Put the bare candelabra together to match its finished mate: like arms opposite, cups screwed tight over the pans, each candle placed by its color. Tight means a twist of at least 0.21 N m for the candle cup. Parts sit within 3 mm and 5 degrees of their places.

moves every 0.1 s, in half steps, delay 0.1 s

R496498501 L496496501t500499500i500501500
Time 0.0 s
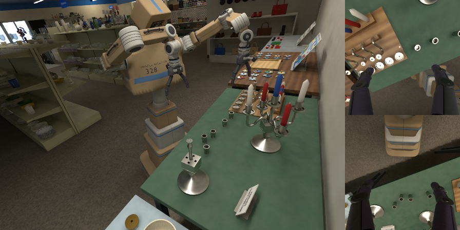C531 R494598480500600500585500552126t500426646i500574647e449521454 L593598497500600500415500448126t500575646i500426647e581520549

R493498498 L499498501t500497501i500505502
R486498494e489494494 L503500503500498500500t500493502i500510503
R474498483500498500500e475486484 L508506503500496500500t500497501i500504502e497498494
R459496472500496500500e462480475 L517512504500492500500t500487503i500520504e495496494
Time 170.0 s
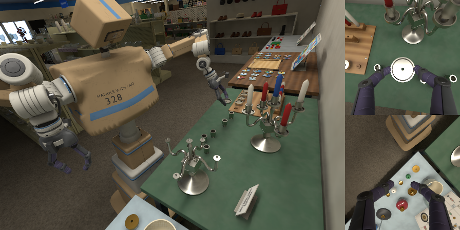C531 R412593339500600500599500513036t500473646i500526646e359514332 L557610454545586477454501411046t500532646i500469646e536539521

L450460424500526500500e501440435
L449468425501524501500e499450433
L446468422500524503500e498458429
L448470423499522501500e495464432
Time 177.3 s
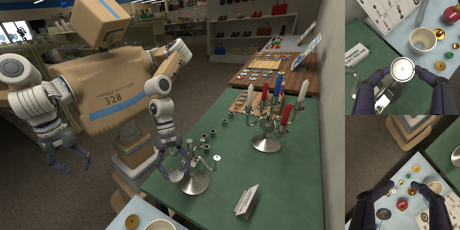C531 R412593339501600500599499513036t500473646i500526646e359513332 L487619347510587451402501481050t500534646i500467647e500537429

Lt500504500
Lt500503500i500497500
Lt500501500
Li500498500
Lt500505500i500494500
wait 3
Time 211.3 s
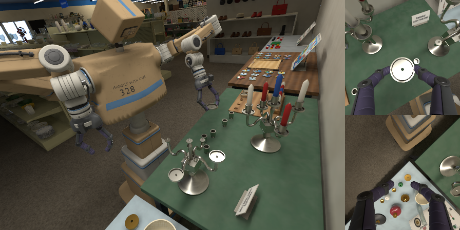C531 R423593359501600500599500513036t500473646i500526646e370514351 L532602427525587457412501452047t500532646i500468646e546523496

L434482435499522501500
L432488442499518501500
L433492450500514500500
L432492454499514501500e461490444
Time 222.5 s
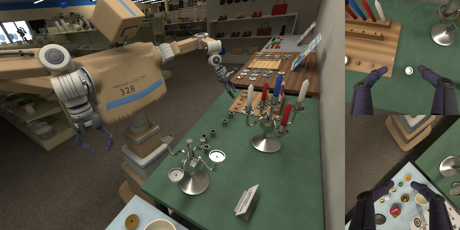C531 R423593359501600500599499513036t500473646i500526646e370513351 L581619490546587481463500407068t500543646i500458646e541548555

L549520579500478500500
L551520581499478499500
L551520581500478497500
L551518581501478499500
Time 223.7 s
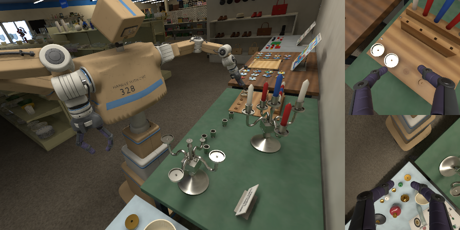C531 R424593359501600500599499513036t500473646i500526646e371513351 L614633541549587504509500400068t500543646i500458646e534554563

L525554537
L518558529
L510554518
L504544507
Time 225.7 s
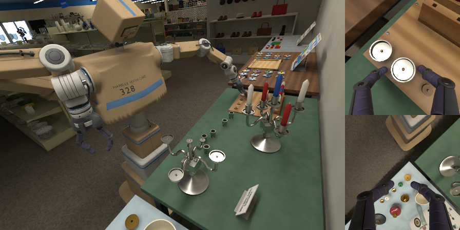C531 R424593359500600500599500513036t500473646i500526646e371513351 L621654551550586507513500401068t500543646i500458646e542558552

Lt500497500i500503500
Lt500496500i500505500
L497496500t500499500i500499500
hold
Lt500495500i500505500
Li500505500
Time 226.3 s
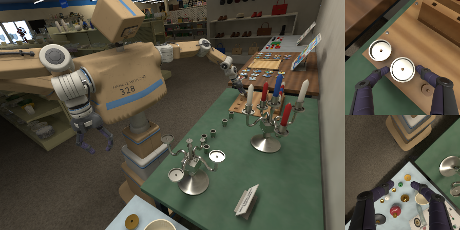C531 R424593359501600500599500513036t500473646i500526646e371513351 L621654550550586507513500401059t500538646i500462647e542558552

Lt500495500
Lt500495500i500505500
Lt500495500i500505500
Lt500498499i500503499
Lt500495498i500508498
Lt500492498i500513497
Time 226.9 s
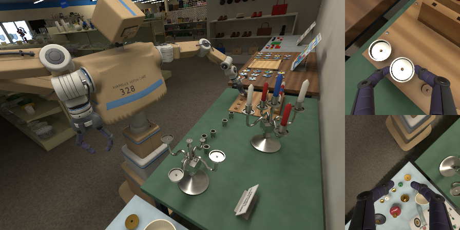C531 R424593359501600500599500513036t500473646i500526646e371513351 L621654550550586507513500401049t500533646i500467647e542558552

Lt500491498i500514497
Lt500491498
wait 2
L497492500
L497488500
L497480500
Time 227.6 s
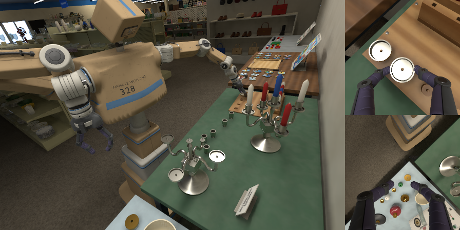C531 R424593359500600500599500513036t500473646i500526646e371513351 L621653550550586506513500401047t500532646i500468646e542558552

L496468498
L492448494
L488434487
L479434473500504500500
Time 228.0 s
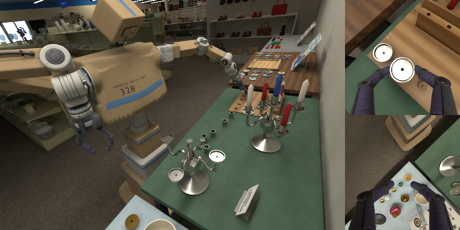C531 R424593359500600500599500513036t500473646i500526646e371513351 L620646550550586507513500401047t500532646i500468646e540556556

L468444456501510501500
L457458440501516501500
L450470426500520500500
L446474419500520500500
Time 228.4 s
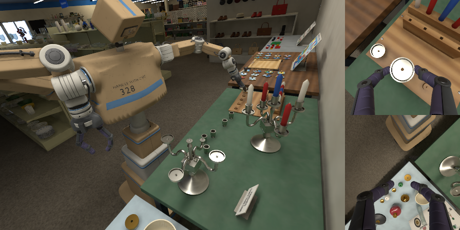C531 R424593359500600500599500513036t500473646i500526646e371513351 L614636540550586503505500400047t500532646i500468646e535554562

L445476418499520501500
L444476416499522501500
L444476416499522501500
L444474419500522500500
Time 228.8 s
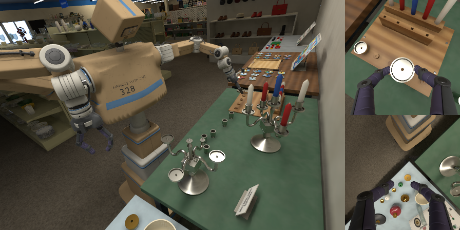C531 R424593359500600500599500513036t500473646i500526646e371513351 L603632522551586495490500400047t500532646i500468646e533554565

L444476419501522501500
L445476418500522503500
L446476419499520501500
L445476418500522500500
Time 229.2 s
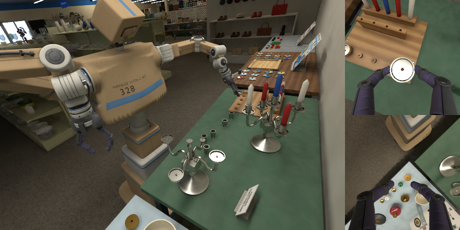C531 R424593359500600500599500513036t500473646i500526646e371513351 L592627505549586488475500403047t500532646i500468646e535553562

L444476416500522500500
L444474416500522503500
L445474418500520503500
L446476419500522500500
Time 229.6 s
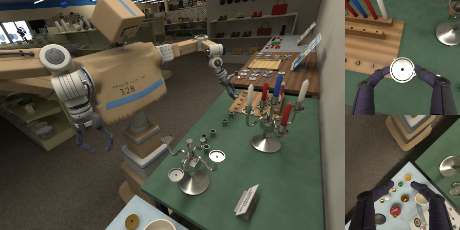C531 R423593359500600500599500513036t500473646i500526646e371513351 L581622488546586480461500408047t500532646i500468646e541551555

Re500500500 L446476419500522500500e533476435
L444476419500524500500
L444476419500524500500
L442480417500526500500e524470422
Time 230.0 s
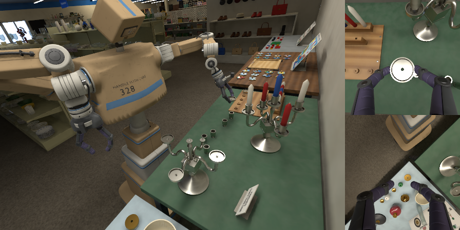C531 R423593359501600500599500513036t500473646i500526646e371513351 L570618471543586473446501416047t500532646i500468646e548547542

L445480418499526501500e517462423
L444480419499526501500
L442480420501526501500
L445480420500526500500
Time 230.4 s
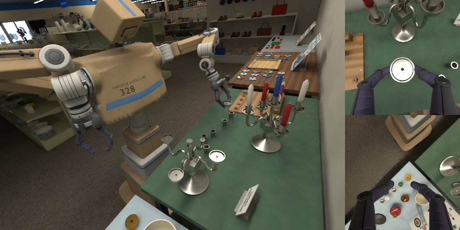C531 R423593359500600500599500513036t500473646i500526646e371513351 L558615453537586466432501427047t500532646i500468646e552540526

L445480420500526500500
L444480419499526501500
L445478420499526501500
L446478422500526500500e487480431
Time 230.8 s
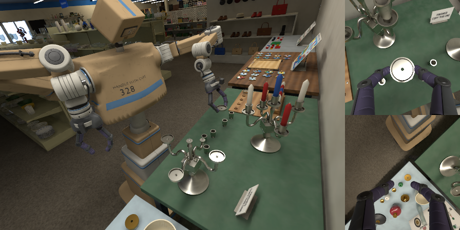C531 R423593359501600500599500513036t500473646i500526646e371513351 L547611436530587460420501441047t500532646i500468646e552536509

L446478422500526500500
L448482423500524500500
L449486425499524501500
L450492429499522501500
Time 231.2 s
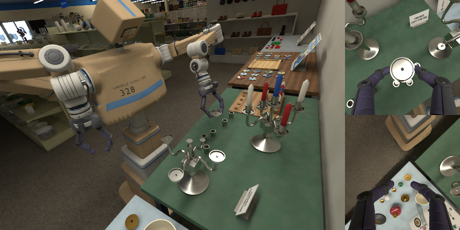C531 R423593359501600500599499513036t500473646i500526646e370514351 L536608420523587456410501456047t500532646i500468646e549533495

L450494432497520500500
L451496434499518499500
L450496432499520499500
L453498435499518501500
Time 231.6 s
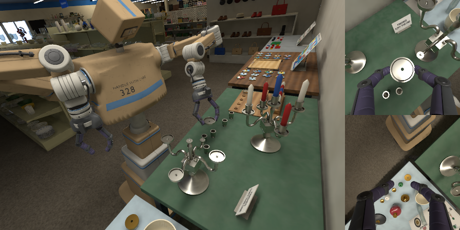C531 R423593359501600500599499513036t500473646i500526646e370514351 L526607404516587453405501469047t500532646i500468646e544533482

L457502440499518501500
L467510454497514500500
L479520473497508500500
L489526488
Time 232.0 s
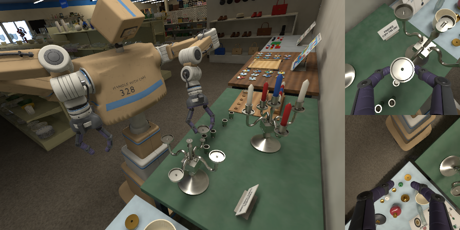C531 R423593358501600500599499513036t500473646i500526646e370514351 L517609393511587451402501480047t500532646i500468646e538535472

L496524498500502500500
L500518503
L501510504
hold
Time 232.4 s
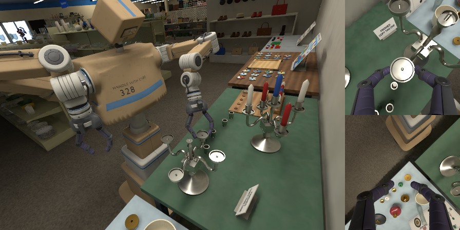C531 R423593359501600500599499513036t500473646i500526646e370514351 L517614391510587452402501481047t500532646i500468646e538538469

hold
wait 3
L501498507
L501500507
hold
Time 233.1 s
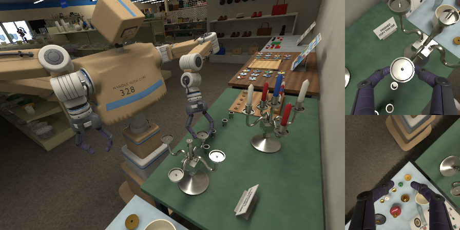C531 R423593359501600500599499513036t500473646i500526646e370514351 L517614392510587451402501481047t500532646i500468646e538539470

hold
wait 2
L500500500
L499502499
L497504500
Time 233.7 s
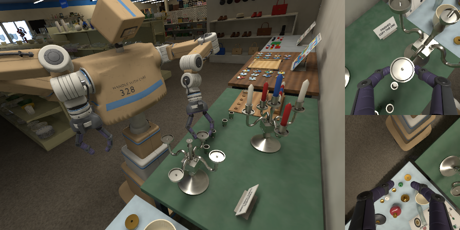C531 R423593359501600500599499513036t500473646i500526646e370514351 L517615392510587451402501481047t500532646i500468646e538539470

L499502501
L500502503
L500502503
L500502503
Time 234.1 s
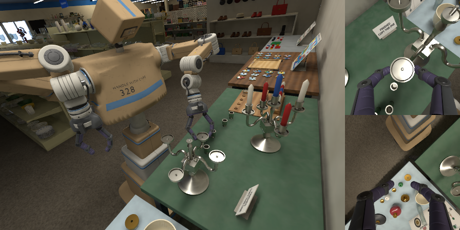C531 R423593359501600500599499513036t500473646i500526646e370514351 L517616391510587452402501481047t500532646i500468646e538540469

L500502503
L500504503
L500504503
L500504503
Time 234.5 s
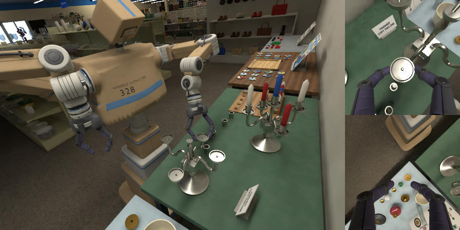C531 R423593359501600500599499513036t500473646i500526646e370514351 L517617391510587451402501481047t500532646i500468646e538541469

L500504503
L498504504
L498504504
L500504503
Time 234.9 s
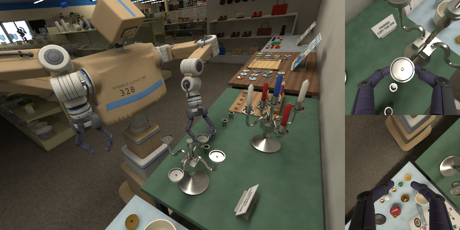C531 R423593359501600500599499513036t500473646i500526646e370514351 L517619391510587451402501481047t500532646i500468646e538542469

L500502503
L500496503
hold
L500498503
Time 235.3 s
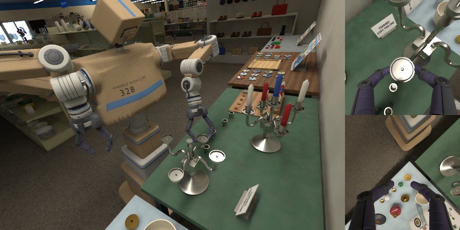C531 R423593359501600500599499513036t500473646i500526646e370514351 L517619391510587451402501481047t500532645i500468646e538542469

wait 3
Lt500493499i500512497
Lt500497500i500505499
Lt500501500i500499500
Lt500503500i500497500
Lt500504500i500496500
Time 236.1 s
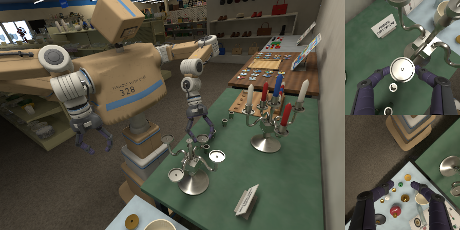C531 R423593359501600500599499513036t500473646i500526646e370514351 L517619391510587451402501481049t500533646i500467646e538542469

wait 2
Lt500501500
Lt500504500i500496500
Lt500506500i500494500
hold
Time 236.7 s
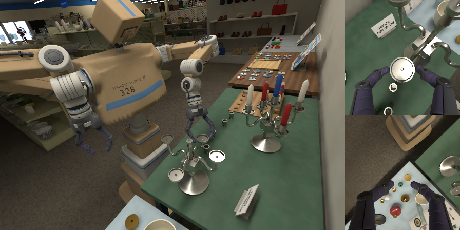C531 R423593359501600500599499513036t500473646i500526646e370514351 L517619391510587451402501481059t500538646i500462646e538542469

hold
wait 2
L500492503
L500484503
L500470506
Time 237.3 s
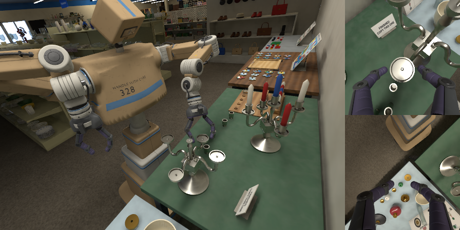C531 R423593359501600500599499513036t500473646i500526646e370514351 L517619391510587451402501481067t500542646i500458646e538542469

L502460509500498500500
L512458522499494499500
L525466540500490500500
L539474562500486500500
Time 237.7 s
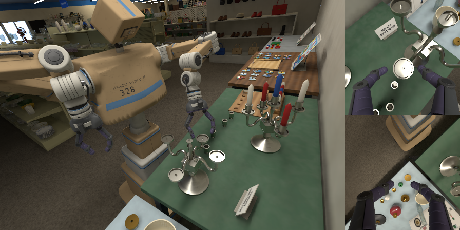C531 R423593359501600500599499513036t500473646i500526646e370514351 L518612393511587451402501480067t500542646i500458646e538537471

L551486578500482500500
L555490582500478500500
L555492582500478500500
L555492582501478501500
